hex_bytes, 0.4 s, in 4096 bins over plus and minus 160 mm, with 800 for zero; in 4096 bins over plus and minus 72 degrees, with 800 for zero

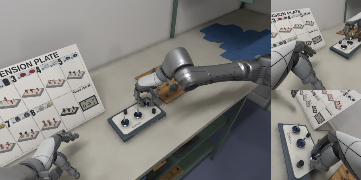R 22 554 520, 0 100 0, -97 0 22, 17, tips 15 32 134, 26 65 135, 6 65 136, -11 44 65. L -206 523 277, 38 89 26, 31 15 -94, 104, tips 9 10 133, 25 -112 135, 6 -113 135, -11 -113 131. Base. Camera 601, -3 68 73, 100 4 0

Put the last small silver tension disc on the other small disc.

800800800800800800C9C7F67D28068028358078008347FC800800800800800800800800800000800800800800800800800800800800800800800800800
